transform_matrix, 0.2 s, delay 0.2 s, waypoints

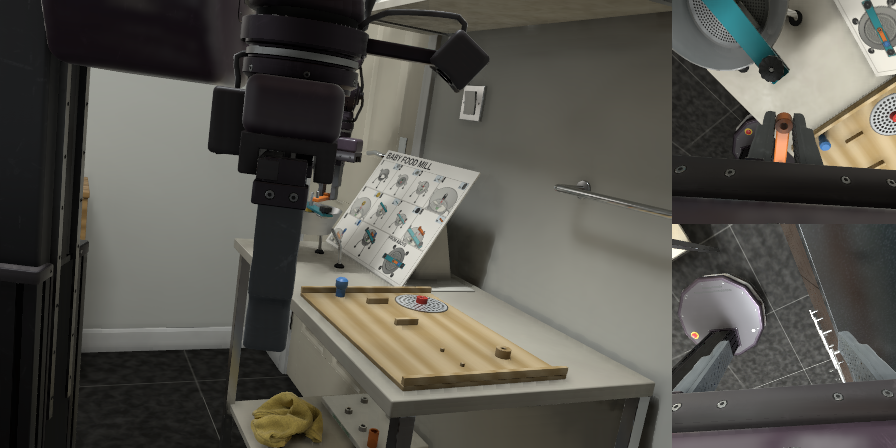R 212 -402 250, 0 0 -100, 0 -100 0, 110. L 273 547 182, 0 -1 -100, 92 -39 0, 17. Base. Camera 222 -759 360, 6 98 -18, 99 -3 13
right matrix: 1.000 0.000 -0.002 0.212 0.000 -1.000 0.001 -0.402 -0.002 -0.001 -1.000 0.250; gripper: 0.110
left matrix: 0.393 0.919 -0.003 0.273 0.919 -0.393 -0.005 0.547 -0.006 0.000 -1.000 0.182; gripper: 0.017
base: 0.000 0.000 0.000

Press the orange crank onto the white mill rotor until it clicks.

right matrix: 1.000 0.000 -0.001 0.212 0.000 -1.000 0.001 -0.403 -0.001 -0.001 -1.000 0.250
left matrix: -0.054 0.999 0.001 0.254 0.999 0.054 0.000 0.627 0.000 0.001 -1.000 0.192; gripper: 0.009
